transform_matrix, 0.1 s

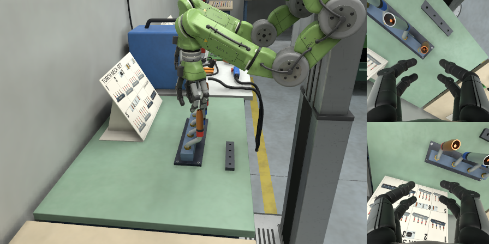R 415 -186 251, 13 5 -99, -34 94 0, 50, tips 18 -33 146, 18 33 146, -18 32 146, -18 -33 146. L 339 143 237, 1 0 -100, -64 77 -1, 45, tips 18 30 147, 18 -30 146, -18 -30 146, -18 30 147. Base. Camera 230 1089 652, 13 -88 -45, -99 -13 -3
right matrix: -0.930 -0.344 0.127 0.415 -0.341 0.939 0.047 -0.186 -0.135 0.000 -0.991 0.251; gripper: 0.050; thumb: 0.018 -0.033 0.146; index: 0.018 0.033 0.146; middle: -0.018 0.032 0.146; ring: -0.018 -0.033 0.146
left matrix: -0.769 -0.639 0.006 0.339 -0.639 0.769 -0.005 0.143 -0.002 -0.008 -1.000 0.237; gripper: 0.045; thumb: 0.018 0.030 0.147; index: 0.018 -0.030 0.146; middle: -0.018 -0.030 0.146; ring: -0.018 0.030 0.147
base: 0.000 0.000 0.000

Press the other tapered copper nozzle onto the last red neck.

right matrix: -0.930 -0.346 0.126 0.415 -0.343 0.938 0.047 -0.186 -0.135 0.000 -0.991 0.251; middle: -0.018 0.033 0.146; ring: -0.018 -0.034 0.146
left matrix: -0.769 -0.639 0.029 0.358 -0.639 0.769 0.022 0.176 -0.037 -0.002 -0.999 0.247; gripper: 0.044; thumb: 0.018 0.031 0.147; index: 0.018 -0.031 0.146; ring: -0.018 0.029 0.147
base: 0.000 0.000 -0.001
